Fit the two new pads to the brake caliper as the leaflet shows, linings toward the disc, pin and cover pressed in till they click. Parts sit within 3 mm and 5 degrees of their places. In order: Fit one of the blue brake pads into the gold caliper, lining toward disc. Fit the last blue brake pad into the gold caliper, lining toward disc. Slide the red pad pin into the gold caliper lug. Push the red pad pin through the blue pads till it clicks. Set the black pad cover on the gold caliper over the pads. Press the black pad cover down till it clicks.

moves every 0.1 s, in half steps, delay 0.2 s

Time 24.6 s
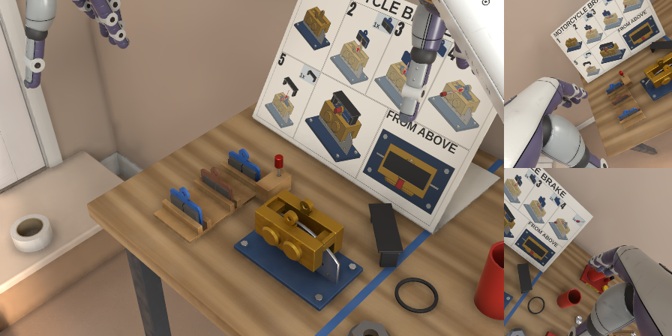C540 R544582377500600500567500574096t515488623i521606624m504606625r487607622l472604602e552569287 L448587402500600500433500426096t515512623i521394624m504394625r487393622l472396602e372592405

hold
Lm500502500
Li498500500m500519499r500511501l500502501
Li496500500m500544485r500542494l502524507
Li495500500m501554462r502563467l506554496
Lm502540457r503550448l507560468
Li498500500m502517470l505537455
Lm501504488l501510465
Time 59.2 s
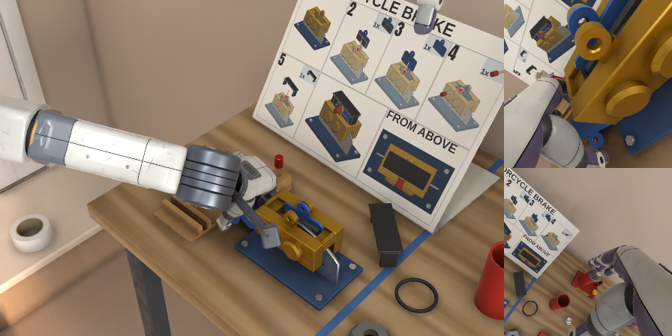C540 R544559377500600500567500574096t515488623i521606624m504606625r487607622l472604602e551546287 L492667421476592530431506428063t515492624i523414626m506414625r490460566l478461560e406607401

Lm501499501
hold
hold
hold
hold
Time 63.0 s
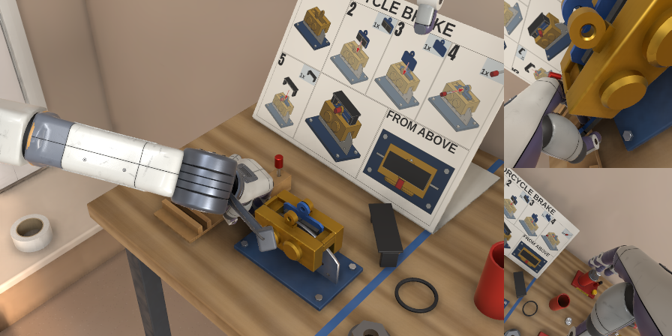C540 R544559377500600500567500574096t515488623i521606624m504606625r487607622l472604602e551546287 L491669421476592530431506428018t515468623i523436625m506434624r490458558l479459553e405607401

L503490501t500507500i501495500m500497500r500500502
L503492501i501498500r500500502l500500502
L500502500t500502500l500500502
Lr500500502
Lr500500502l500500502
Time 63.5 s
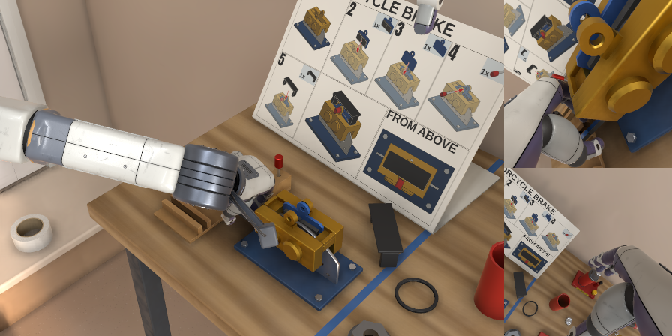C540 R544559377500600500567500574096t515488623i521606624m504606625r487607622l472604602e551546287 L491667421476592530431506428031t515476624i524431625m507430625r490459563l479461557e405607401

hold
Lr500501501
L500500500502500499500t500495500i500505500m500504500
L500498500507498496500
L499496498509498492500t500495500m500504500
L501496497512498490500t500497499m500501499
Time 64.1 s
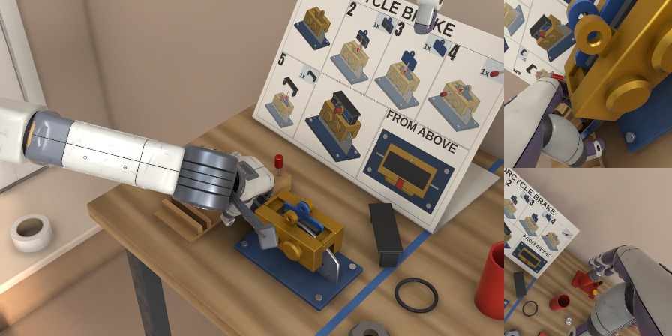C540 R544559377500600500567500574096t515488623i521606624m504606625r487607622l472604602e551546287 L491668421476592530431506428031t515477624i524430625m507430625r490460566l478461560e405607401

L501494497512498490500t501492498i499503499m500502499r500499498l501500498
L501494497512498490500t501485496i499507498m499507498r500500497
L498494497512498490500t501485496i499507498l501500497
L497496495512498490500t499506502i500497501m500499502r499500500l501500500
L497494495512498490500t499512503i500496501m501495502r500500502l500500502
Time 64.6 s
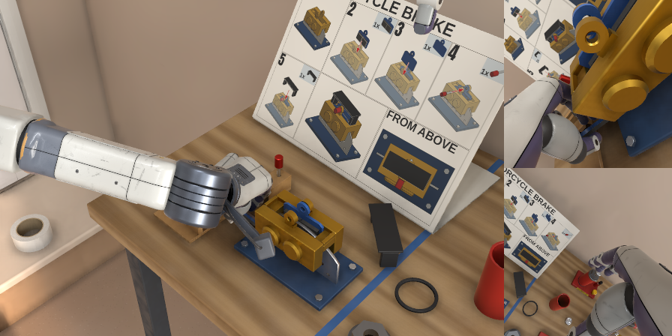C540 R544559377500600500567500574096t515488623i521606624m504606625r487607622l472604602e551546287 L491666421483591539434518428013t516465623i523438624m506437624r490460564l479461558e403609401

L497494495512498490500t499513503i500495502r500500502l500500502
L498494494511498488500t500506501i500498501r500500502l500500502
L498496494512498490500t500499500m499500500
L498496494512498490500i500501499m500501500
L498494494512498490500e499504498
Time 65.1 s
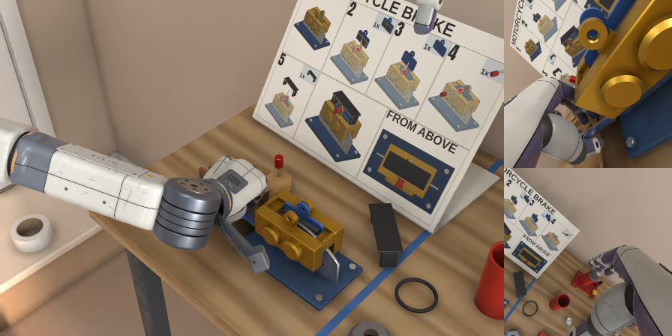C540 R544559377500600500567500574096t515488623i521606624m504606625r487607622l472604602e551546287 L491665420490587548437532429025t515474625i523434626m507435625r490460565l479461559e401611400

L498496497511498491500
L499496498507498493500
hold
hold
hold
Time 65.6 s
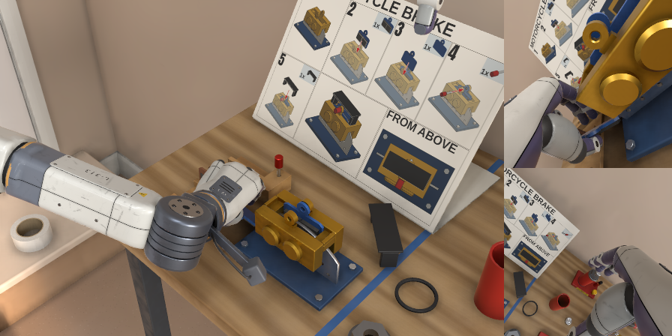C540 R544559377500600500567500574096t515488623i521606624m504606625r487607622l472604602e551546287 L491663419496583555441543431021t515471625i523435625m507435625r490460566l479461560e400613399

hold
L503498501502498503500
L504496499
L506494501503498505500
L507494503503498505500
L507492503505498504500
L508492502504498502500
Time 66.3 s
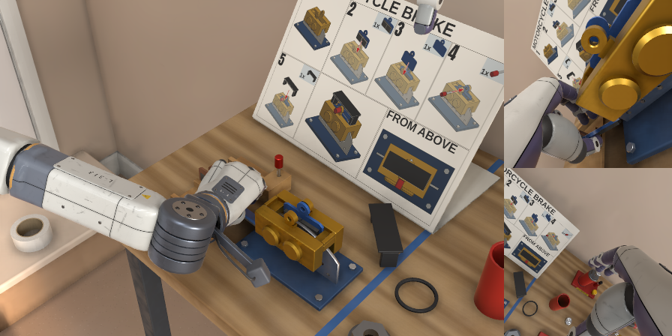C540 R544559377500600500567500574096t515488623i521606624m504606625r487607622l472604602e551546287 L491663419495582557442543431021t515471625i523435625m507436625r490460566l479461560e402613399

L508494502504498502500
L507496503503498505500
L505498504503498505500
L503502505505498504500
L502506503504498502500
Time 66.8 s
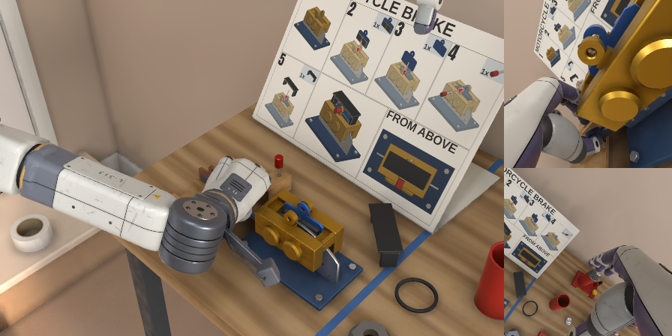C540 R544559377500600500567500574096t515488623i521606624m504606625r487607622l472604602e551546287 L493661420491580559441544432021t515472625i523435625m507436625r490460566l479461560e405613398

L501508504502498503500
L499508506
L499510506
L499510506t500499499
L499506506
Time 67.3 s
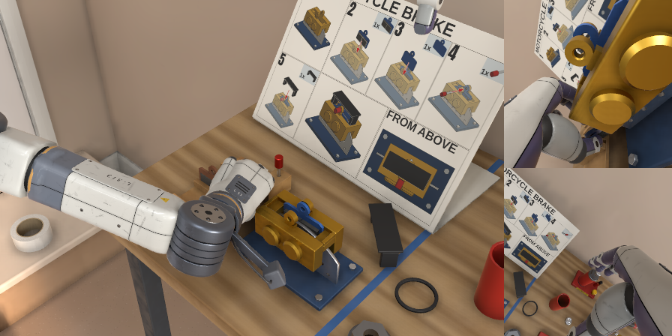C540 R544559377500600500567500574096t515488623i521606624m504606625r487607622l472604602e551546287 L493662421488578561441544432022t515472625i523435625m507436625r490460566l479461560e407614398

hold
L499502503
hold
hold
L500498500t500501500i500501500m500503500
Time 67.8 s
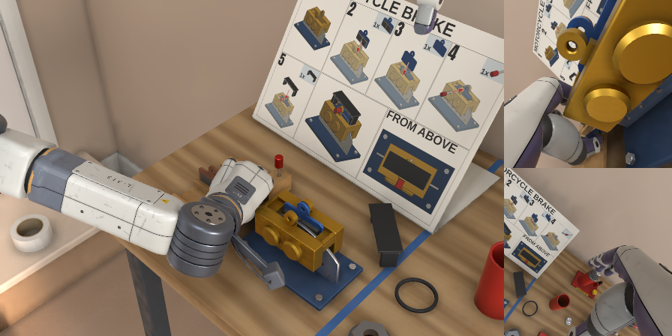C540 R544559377500600500567500574096t515488623i521606624m504606625r487607622l472604602e551546287 L493663422488578561441544432021t515471624i523435625m507436625r490460566l479461560e407614398

L499496498i500504500m500505500
L499496498m500505500
L499496498t500501500i500504500m500505500
L499496498i500504500m500505500
L499496496i500504500m500505500
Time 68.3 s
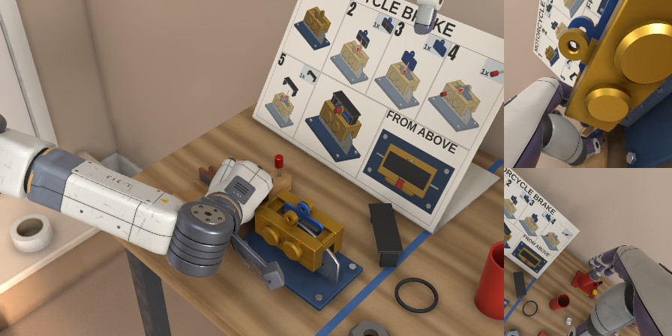C540 R544559377500600500567500574096t515488623i521606624m504606625r487607622l472604602e551546287 L493663422488578561441544432018t515472624i523438625m507440625r490460566l479461560e406614398

Li500504500m500506500
Li500505500m500505500
L500500500i500505500
Li500505500
Lt500497500i500500499m500502499
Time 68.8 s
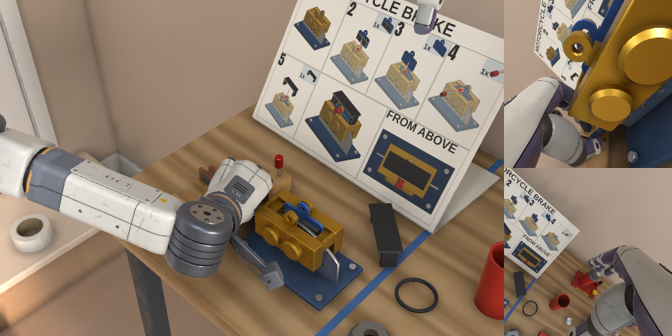C540 R544559377500600500567500574096t515488623i521606624m504606625r487607622l472604602e551546287 L493662421488578561441544432012t515473624i524444625m507448626r490460566l479461560e406614398

Lt501490498i499502498m499504497r500500498l500500498
Lt501484496i499504497m499507496r500500497l500500497
Lt502482494i498507497m499508496r500500497
Lr500500497l501500497
Lt501483494i498507498m499510495r500500497
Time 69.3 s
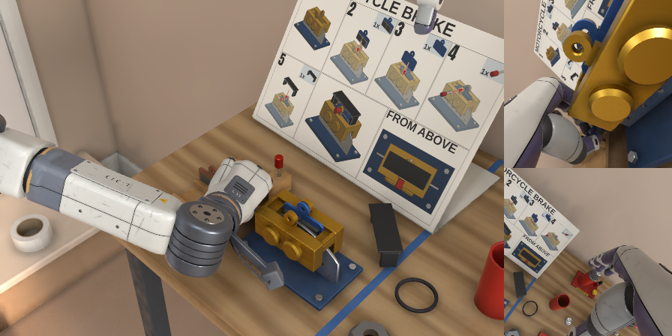C540 R544559377500600500567500574096t515488623i521606624m504606625r487607622l472604602e551546287 L493662421488578561441544432002t516467623i523449624m506452624r490460564l479461558e406614398

Lt501482493i499507497m498510494r500500497l501499498
Lt501480493i498510497m499512494r500500497l500500498
L499500503i498510496l500500498
L500500500i498509496r500499497l500500498
L500498500
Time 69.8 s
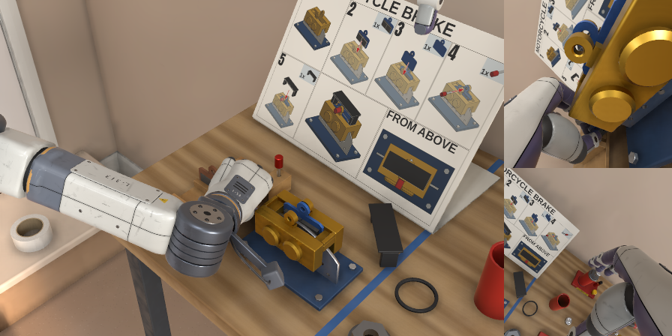C540 R544559377500600500567500574096t515488623i521606624m504606625r487607622l472604602e551546287 L493662421488578561441544432000t517466623i522450624m508452624r490460560l479460554e406614398

L500496500
L500494500t500479492m497512493r499499499l500499499
L500492500
L500492500
L501492502r500498499l500499499
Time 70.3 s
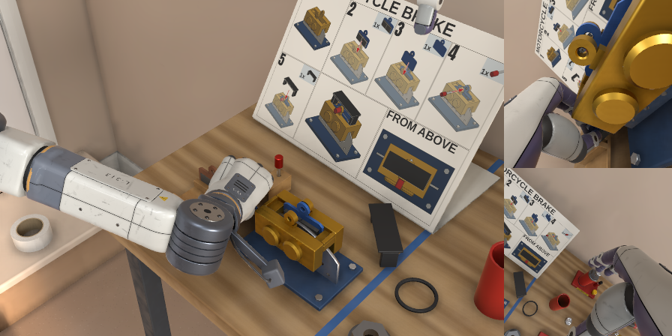C540 R544559377500600500567500574096t515488623i521606624m504606625r487607622l472604602e551546287 L493661421488578561441544432000t516466623i522450624m507454624r490459557l479460552e406614398

L500492500
L502494499
hold
hold
L500498500
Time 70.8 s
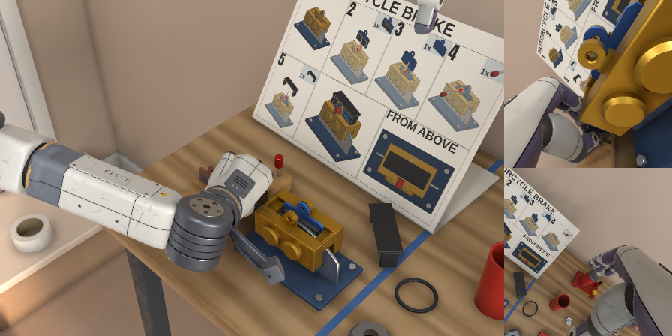C540 R544559377500600500567500574096t515488623i521606624m504606625r487607622l472604602e551546287 L493660421488578561441544432000t516466623i522450624m507454625r490457556l478458551e406613398

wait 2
L496494498494502499500e494488506
L492486496490504499500
L489480495484508498500
L485478495480508499500m498512492
L482478498477510498500
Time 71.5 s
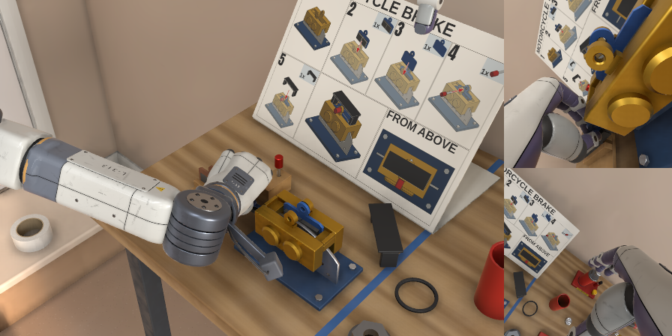C540 R544559377500600500567500574096t515488623i521606624m504606625r487607622l472604602e551546287 L493659421489580559440542431000t516466623i522450624m507454625r490457556l478458551e405611399

L478480495476510499500
L473484496474512500500t500480492
L470486498473512499500
L468488502473512499500
L466490506472512497500
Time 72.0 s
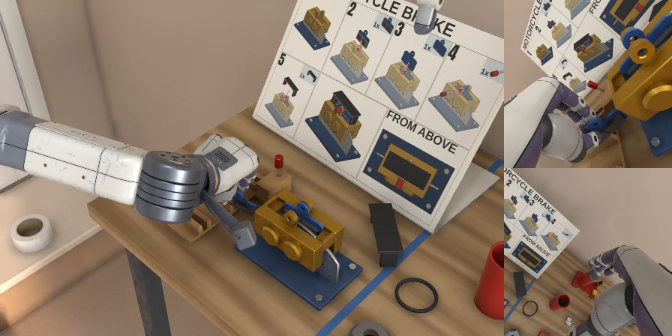C540 R544559377500600500567500574096t515488623i521606624m504606625r487607622l472604602e551546287 L488654419493590543435529430000t516466623i522450624m506454624r490457556l478458551e395606402

L466494510470512498500t499481493i499509496
L467496515470512498500
L468498516471512500500
L468502516473512499500i498507497
L469504515473512499500
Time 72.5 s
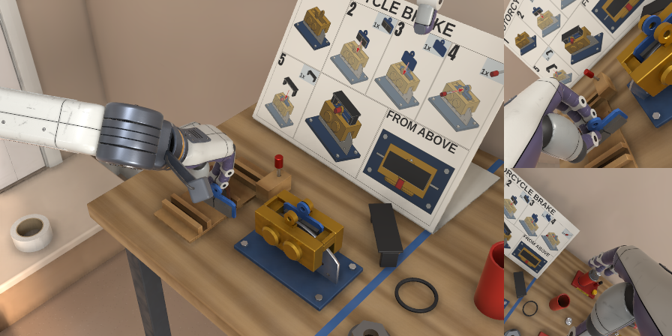C540 R544559377500600500567500574096t515488623i521606624m504606625r487607622l472604602e551546287 L480653420498598521428513432000t516466623i524451624m506454624r490457556l478458551e381599403

L471504514474512498500
L476504514
L477506513
L482508509497500499500
L487508509
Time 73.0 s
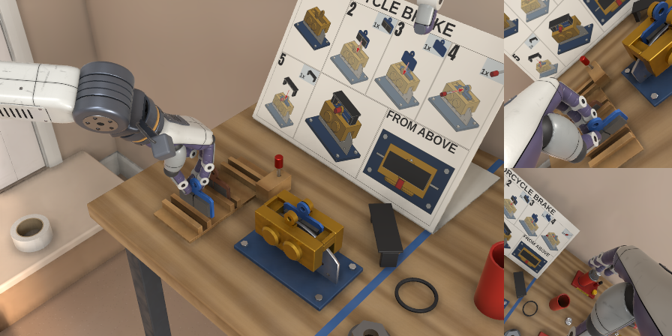C540 R544559377500600500567500574096t515488623i521606624m504606625r487607622l472604602e551546287 L473654423500600501422501438000t516466623i524451624m506454624r490457556l478458551e371593402

L492506505
hold
Li497508496
hold
hold
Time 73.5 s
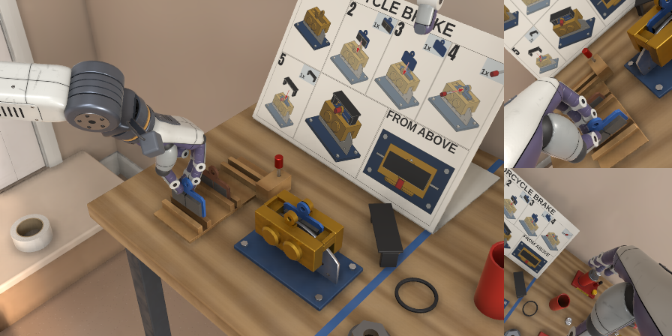C540 R544559377500600500567500574096t515488623i521606624m504606625r487607622l472604602e551546287 L470655425500600500422500438000t516466623i524451624m506454624r490457556l478458551e369593402

L500500500
L498502501500502500500
L498504504501504497500
L494508506499504496500
L493508504499504496500
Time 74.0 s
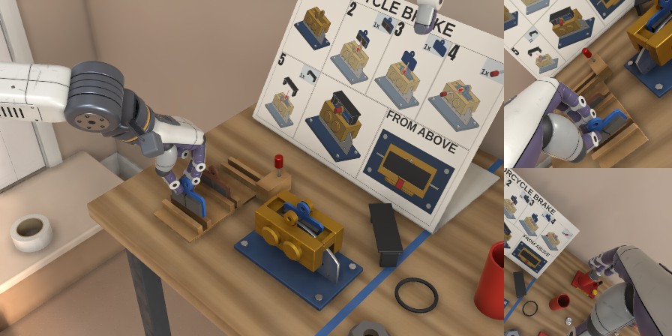C540 R544559377500600500567500574096t515488623i521606624m504606625r487607622l472604602e551546287 L470656425501600500421500438000t515466623i522450624m506454624r490457556l478458551e369593402

L495506503498504497500
L498504501
L498506501499502498500
L502508499
L502508499e504498502
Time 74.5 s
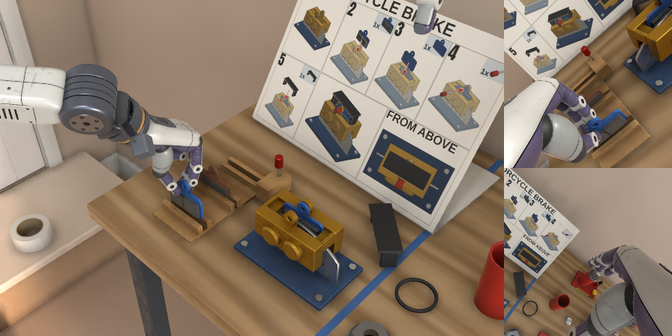C540 R544559377500600500567500574096t515488623i521606624m504606625r487607622l472604602e551546287 L469658426503600499420502441000t515466623i522450624m506454624r490457556l478458551e367593401

L502508499
L503506501
hold
L504502502
L501502502t499481493i498509496m499513491
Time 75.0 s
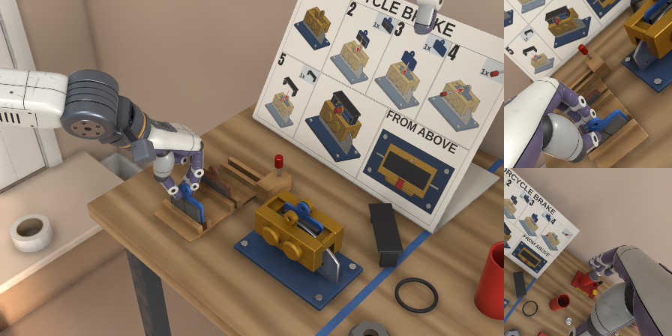C540 R544559377500600500567500574096t515488623i521606624m504606625r487607622l472604602e551546287 L470659426504600499419502441000t515466623i522451624m506454624r490457556l478458551e368593401

L501504502
L498506501
L498508501
L500508500
L500506500
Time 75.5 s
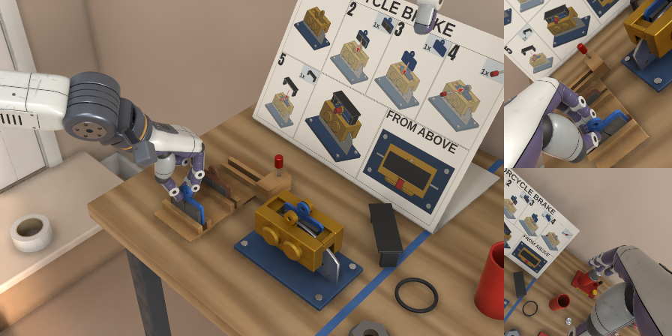C540 R544559377500600500567500574096t515488623i521606624m504606625r487607622l472604602e551546287 L470661426504600499419502441000t515466623i522451624m506454624r490457556l478458551e368594401

L500506500
L500506500
L502506499
hold
L500500500
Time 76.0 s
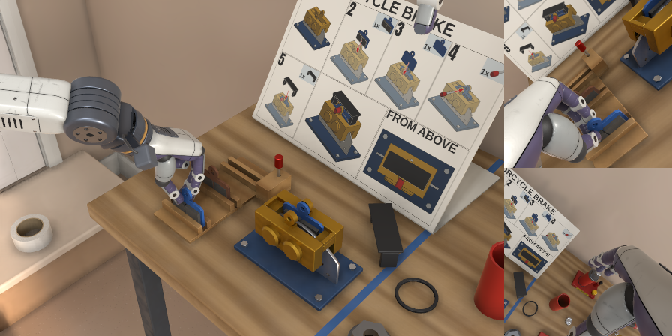C540 R544559377500600500567500574096t515488623i521606624m504606625r487607622l472604602e551546287 L470662426504600499419502441000t515466623i522451624m506454624r490457556l478458551e368594401

hold
hold
hold
hold
hold
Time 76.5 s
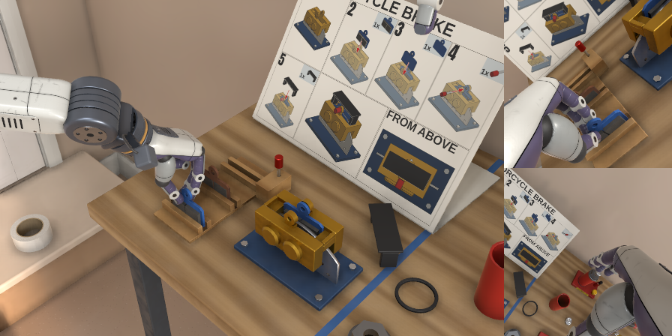C540 R544559377500600500567500574096t515488623i521606624m504606625r487607622l472604602e551546287 L470662426504600499419502441000t515466623i522451624m506454624r490457556l478458551e368594401

Lt499482494i499508496m499512492
Lt499491497i499504498m500506496
Lt500500499i499500500m500499500
Lt500502500i500498500m499498500
Lt500504500i500495500m499496500
Lt500511501i501486501m500480502r500502502l500501502
Lt500515500i500483501m500483500r500501504l500501503
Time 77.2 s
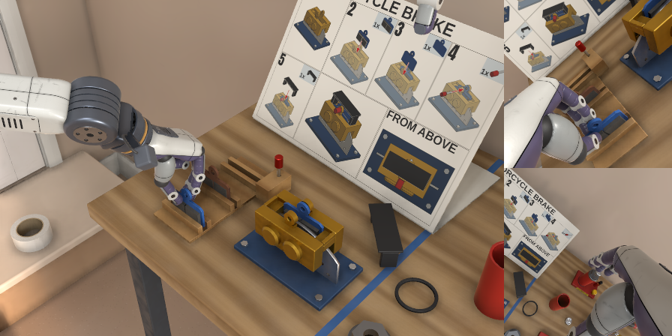C540 R544559377500600500567500574096t515488623i521606624m504606625r487607622l472604602e551546287 L470662426504600499419502441002t515468623i522450624m506452624r490457556l478458551e368594401

Lt500511501i501486501m500484501r500503505l501502506
Lt500501500m500493500r500501506l500501504
Lt500495500r500500504l500500503
Lt500495500r500499503l500500502
L499500498r500500502
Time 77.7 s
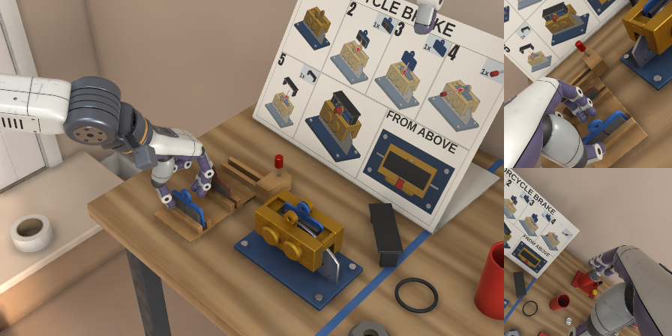C540 R544559377500600500567500574096t515488623i521606624m504606625r487607622l472604602e551546287 L470662426504600499419502441035t515481624i524431625m506431625r490460562l478460557e368594401

L498498497r500500502
L497494495l501500501
L497488495r500500501
L497478495
L497466495l500501501
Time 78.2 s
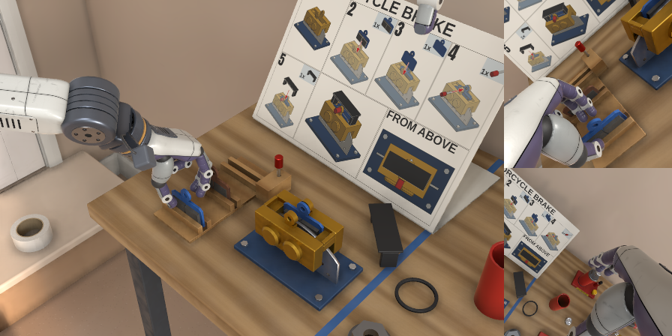C540 R544559377500600500567500574096t515488623i521606624m504606625r487607622l472604602e551546287 L469662425504600499419502441031t515477624i524431625m506431625r490459565l479460559e368594401

L498452494500504500500
L498444494500508500500
L501442494500516500500
L505444497500522500500
L506458498500518500500
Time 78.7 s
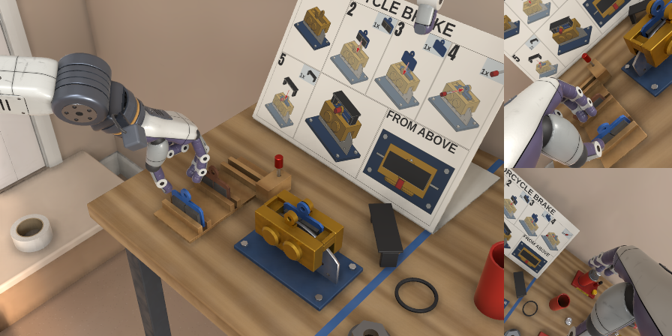C540 R544559377500600500567500574096t515488623i521606624m504606625r487607622l472604602e551546287 L469651424504600499417502444031t515477624i524431625m506431625r490459566l479461560e365591401

L504478499500510500500
hold
hold
hold
Lt500501501i500497501m500501499
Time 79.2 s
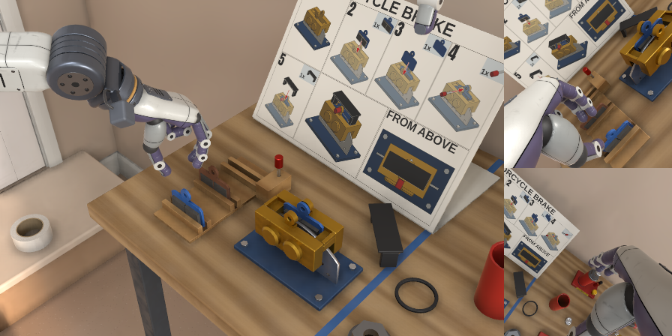C540 R544559377500600500567500574096t515488623i521606624m504606625r487607622l472604602e551546287 L470644424504600499412502453031t515477624i524431625m506431625r490459566l479461560e365587401

Lt499509502i498488502m499511492
Lt499522502i496477502m499524475
Lt500528499i494473499m500522462
Lt501525496i495477496m501511463
Li496487496m501503479
Lt500507498i497494498m501502492
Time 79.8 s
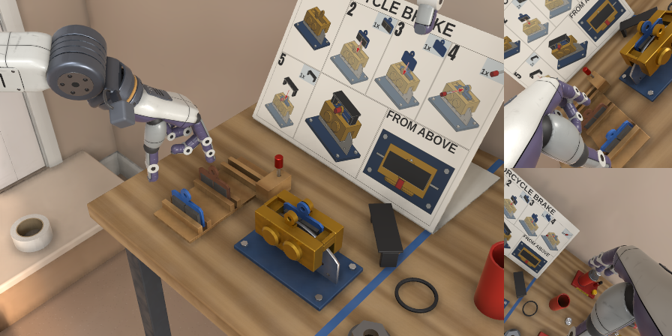C540 R544559377500600500567500574096t515488623i521606624m504606625r487607622l472604602e551546287 L470644424504600498412502453057t515501626i519403627m505456591r490459566l479461560e365587401

Lm500501495
Lt500501500
hold
hold
L498500501500506500500t500492502i500505502
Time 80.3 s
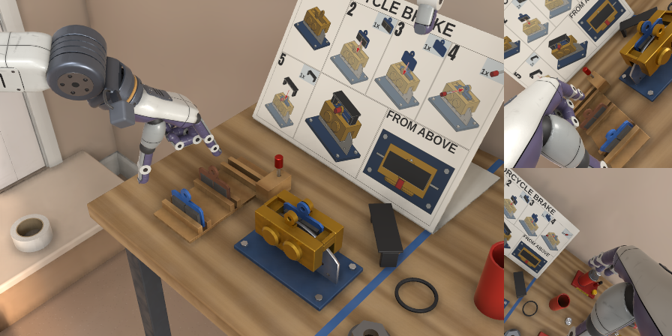C540 R544559377500600500567500574096t515488623i521606624m504606625r487607622l472604602e551546287 L470644423504600498412502453072t515512623i515394624m506457575r490459566l479461560e365588401

L497500499500514500500t500483502i500512502
L497500499500520500500t500484501
L499502498500522500500t500489500i500512500
L500502500500522500500t500490500i500510500
L500502500500524500500t500487500i500511500
L500500500500526500500t500488500i500511500
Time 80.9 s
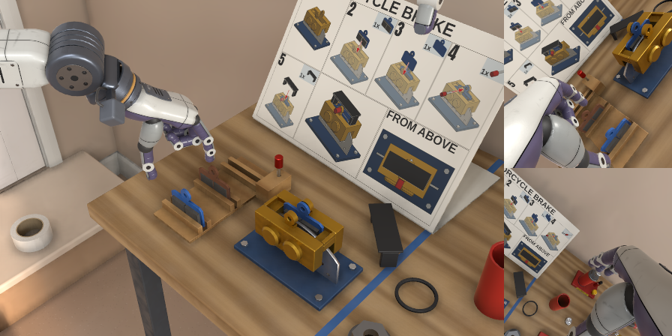C540 R544559377500600500567500574096t515488623i521606624m504606625r487607622l472604602e551546287 L469644423503600498407502463048t515495625i515408626m506457574r490459566l479461560e364587401

L501500497500528500500t500490500i500511500
L499502498500530500500t500492500i500512500
L499502498499532498500t500492500i500511500
L500504500499532498500t500495499i500508499m500500499l500500499
L500504500502532499500i500504500m500499500l501500500e513500506
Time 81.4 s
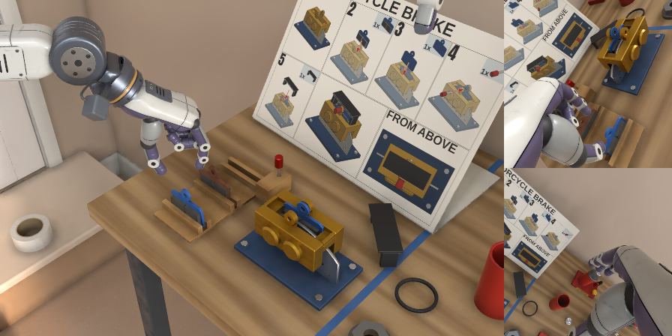C540 R544559377500600500567500574096t515488623i521606624m504606625r487607622l472604602e551546287 L469645423503600498401502485023t515479625i515426626m506457574r490459566l479461560e365587402

L502504499502534499500t501494498i501508498l500500499
L502502499500536500500t501486497i502515496m500500497r500500497l500499498
L503502501500536500500t500499500i500503499m500501500r500501500l500499500
L501502502500538500500t499505502i499493502m500500501r500500501l500500501
L501504502500538500500t499508502
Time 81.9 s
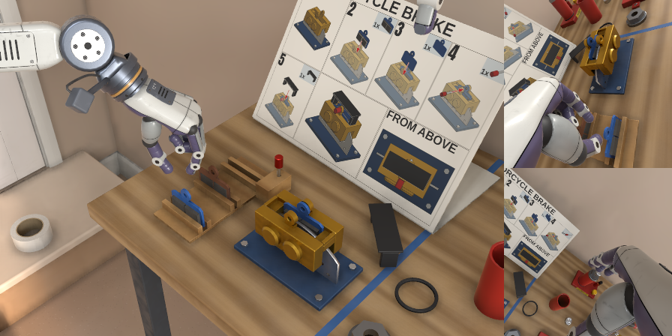C540 R544559377500600500567500574096t515488623i521606624m504606625r487607622l472604602e551547287 L469646423503600497401503514005t516468623i516440624m506456573r490459565l479461559e368588403

L498504501500538500500
L498504501500538500500
L498504501500540500500
L500504500500540500500
L503502501500540500500
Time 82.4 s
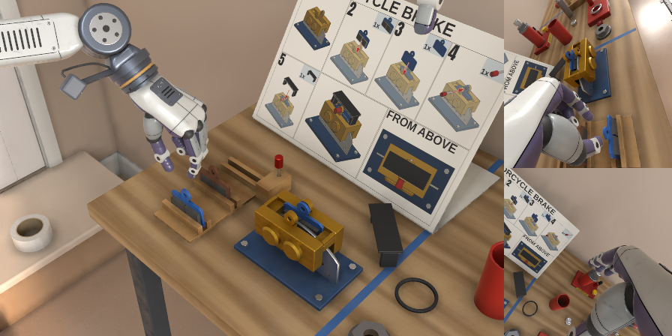C540 R544559377500600500567500574096t515488623i521606624m504606625r487607622l472604602e551546287 L469646423502600496411504545013t515473624i516434626m506456574r490460566l478461559e375591404

L503502501500540500500
L503502501500542500500e543498508
L500502500502542499500
L500502500502542499500
L500504500500540500500
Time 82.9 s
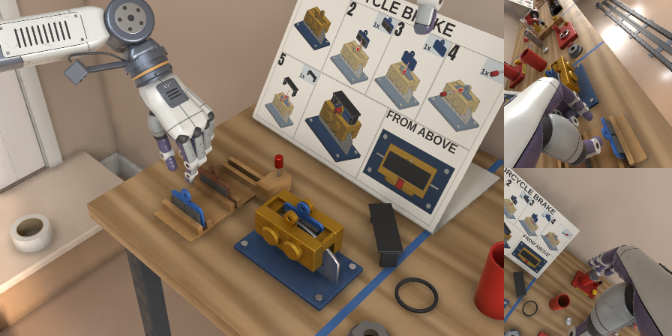C540 R544559377500600500568500574096t515488623i521606624m504606625r487607622l472604602e551547287 L469647423501600496431504573013t515473624i516434626m506456574r490460566l478461559e385593406

L501504502500540500500
L502502499500540500500
L502502499500542500500
L502502499501542502500
L502504499501540502500
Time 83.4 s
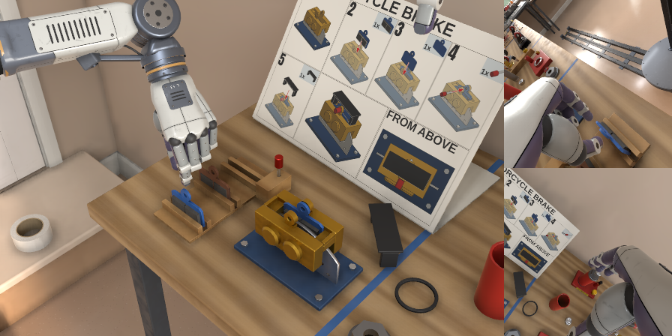C540 R544559377500600500567500574096t515488623i521606624m504606625r487607622l472604602e551547287 L469648423501600496460504592013t515473624i516434626m506456574r490460566l478461559e395593407

L500504500500538500500
L500504500500538500500e541490497
L501502502500538500500
L501502502500538500500
L500506500500538500500
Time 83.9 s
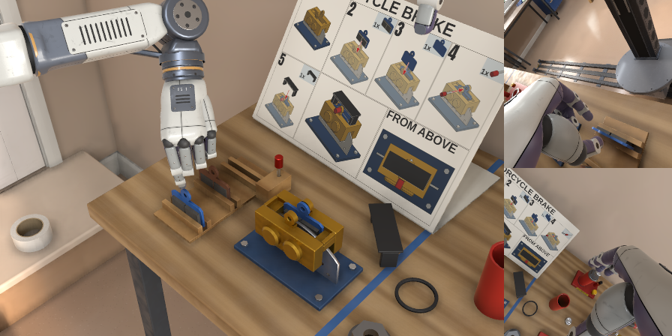C540 R544559377500600500567500574096t515488623i521606624m504606625r487607622l472604602e551546287 L470649423500600496494504600013t515473624i516434626m506456574r490460566l478461559e406593406

L500504500500536500500
L500504500500534500500
L500502500500534500500
L500502500500532500500e525486498
L500502500501532502500
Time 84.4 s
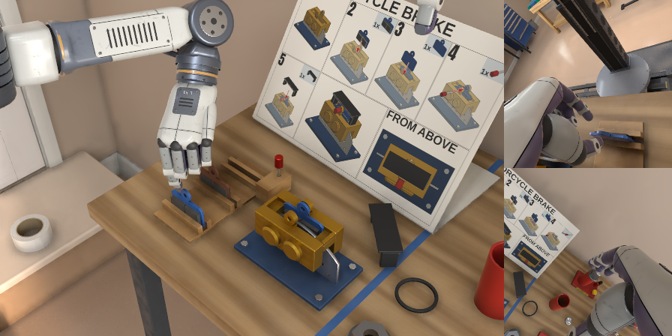C540 R544559377500600500567500574096t515488623i521606624m504606625r487607622l472604602e551546287 L470649423499600496525504597013t515473624i516434626m506456574r490460566l478461559e414592405

L500502500501530502500e521484498
L503502501500530500500
L501502502500526500500
L500502500500526500500e516488499
L500502500500524500500
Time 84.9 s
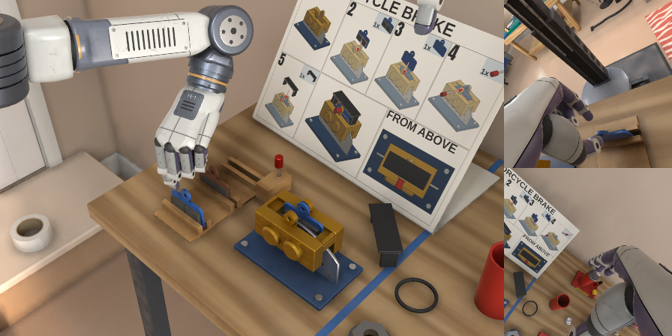C540 R544559377500600500568500574096t515488623i521606624m504606625r487607622l472604602e551546287 L470650423498600497550504587013t515473624i516434626m506456574r490460566l478461559e420589404

L502500499500522500500
L500502500500520500500e509492499
L500504500500518500500
L500514500500512500500
L500524500
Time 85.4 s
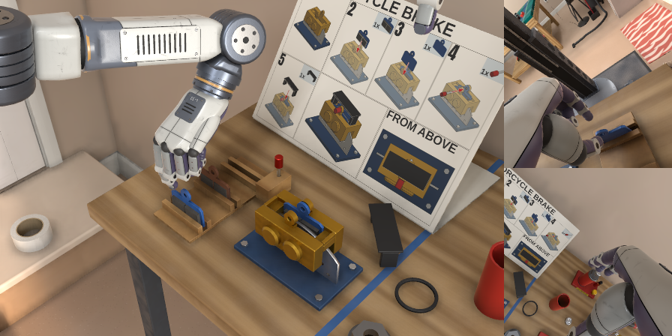C540 R544559377500600500567500574096t515488623i521606624m504606625r487607622l472604602e552546287 L470650423497600497566504575013t515473624i516434626m506456574r490460566l478461559e423587404

L500528500
L501526497
L499522498
L499518498
L500512500
